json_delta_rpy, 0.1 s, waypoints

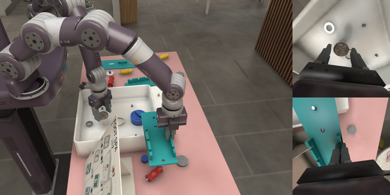R 538 -346 972, 0 1 -100, 100 1 0, 8. L 285 -95 864, 0 0 -100, 71 71 0, 61. Base. Camera 383 -887 1637, 10 75 -66, 99 -13 0

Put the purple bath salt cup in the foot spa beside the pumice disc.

{"right": {"position": {"x": 0.0, "y": 0.0, "z": 0.6}, "rotation": {"roll": -0.5, "pitch": 0.3, "yaw": 0.0}, "grip": 0.00}, "left": {"position": {"x": -3.5, "y": 4.5, "z": 19.7}, "rotation": {"roll": 0.0, "pitch": -0.1, "yaw": -0.1}}, "base": {"forward": -0.9, "left": -0.1, "turn_left": 0.0}}
